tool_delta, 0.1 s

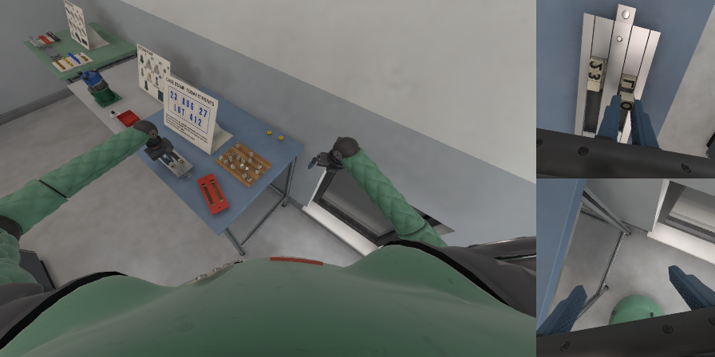R 256 690 482, -11 96 27, 99 13 -8, 110. L -509 739 560, 0 100 0, -65 0 -76, 15. Base. Camera 797, 0 85 52, 100 0 0

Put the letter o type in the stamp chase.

R500500500500500500500 L502499503500500500494 B500500500
